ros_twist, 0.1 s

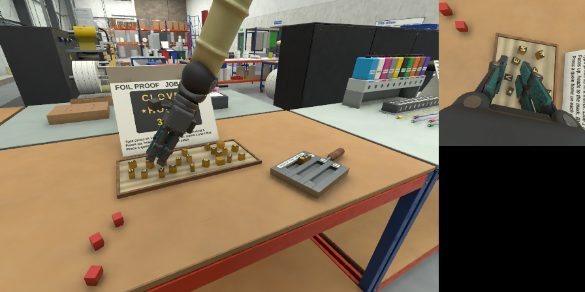R 730 -68 943, 19 50 -84, 93 -36 -1, 27. Base. Camera 225 105 1210, 72 -55 -43, -61 -80 0

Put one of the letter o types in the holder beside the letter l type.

twist: {linear: {x: 0.000, y: 0.003, z: -0.035}, angular: {x: 0.00, y: 0.00, z: 0.00}}
gripper: {position: 0.027}
cmd_vel: {linear: {x: 0.000, y: 0.000}, angular: {z: 0.00}}
